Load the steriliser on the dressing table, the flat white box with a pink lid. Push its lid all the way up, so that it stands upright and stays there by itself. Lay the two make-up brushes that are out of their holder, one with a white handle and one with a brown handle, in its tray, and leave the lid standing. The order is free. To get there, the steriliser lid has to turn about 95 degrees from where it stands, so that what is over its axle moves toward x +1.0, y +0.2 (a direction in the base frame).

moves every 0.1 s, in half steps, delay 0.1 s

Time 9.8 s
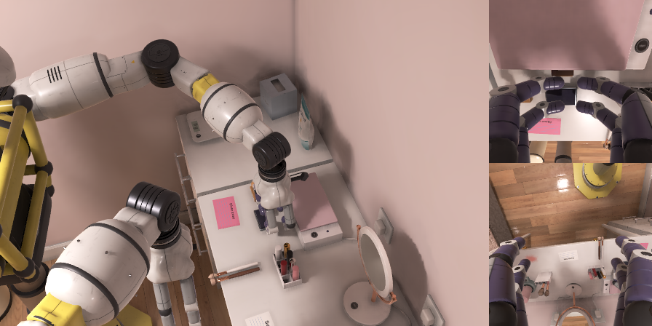C549 R439807416500600500483500599202t529383735i529616735m471616735r471384735e383713312 L498883517499600500527500404025t529525711i529475710m471475710r471525711e414778597

L519508506
L517502506
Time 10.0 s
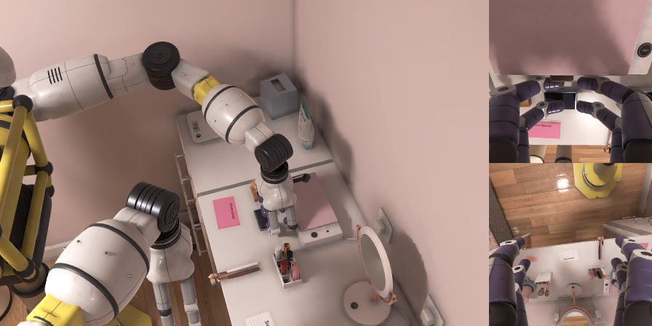C549 R439807416500600500483500599202t529383735i529616735m471616735r471384735e383713312 L500884518500600500527500404025t529525711i529475710m471475710r471525711e414779596

L510494502
L504486502
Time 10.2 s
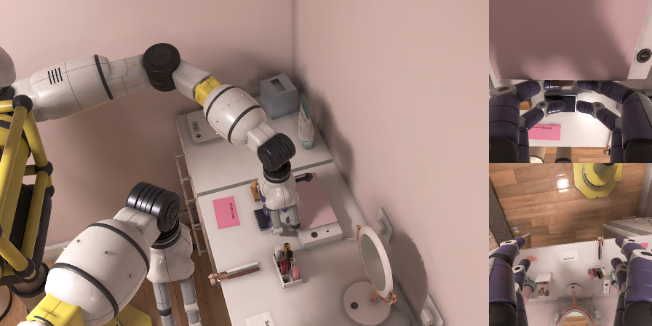C549 R439807416500600500483500599202t529383735i529616735m471616735r471384735e383713312 L501884518499600500527500404025t529525711i529475710m471475710r471525711e414780596

L502476501
L502468501
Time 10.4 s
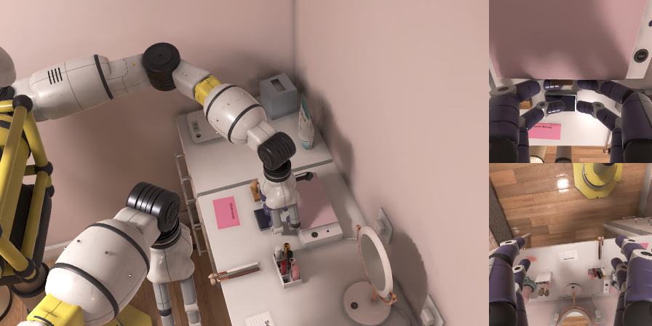C549 R439807416500600500483500599202t529383735i529616735m471616735r471384735e383713312 L501881519500600500527500404025t529525711i529474710m471475710r471525711e414778596

L504460500501500498500
L508454501502500495500
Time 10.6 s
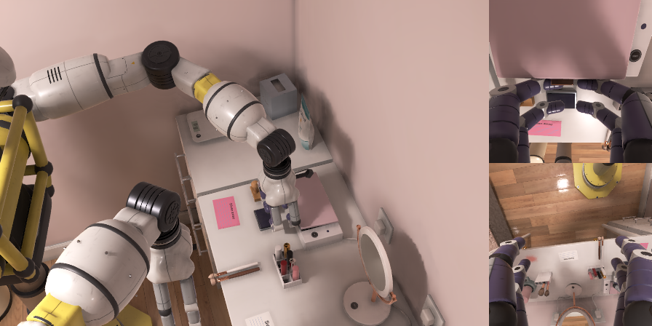C549 R439807416500600500483500599202t529383735i529616735m471616735r471384735e383713312 L502877519501600500527500404025t529525711i529474710m471475710r471525711e414776596

L514448504504500491500e493460506
L519442506503500488500i500501500
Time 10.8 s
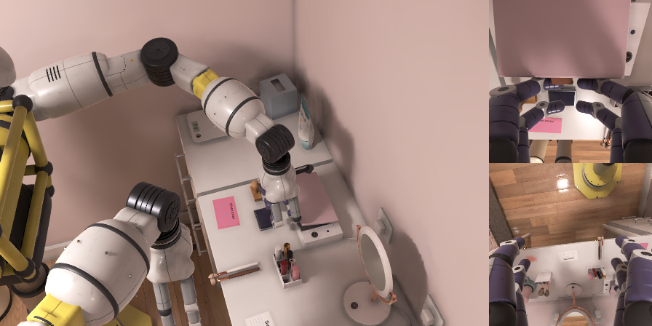C549 R439807416500600500483500599202t529383735i529616735m471616735r471384735e383713312 L503873519503600501527500404025t529525711i529474711m471475710r471525711e414775597

L529438509504498486500
L536442512505500485500
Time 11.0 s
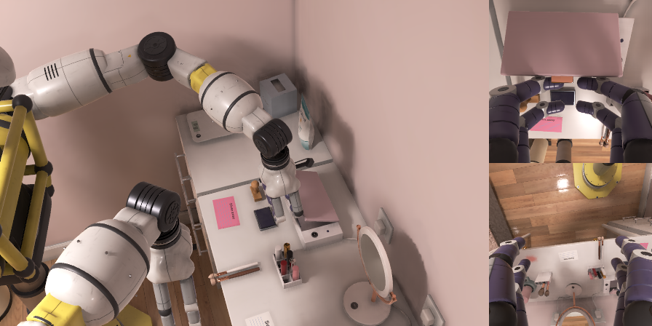C549 R439807416500600500483500599202t529383735i529616735m471616735r471384735e383713312 L506865520509600502527500404025t529525711i529475711m471475710r471525711e413768598

L547444512506500483500
L554448516506500481500e497468492
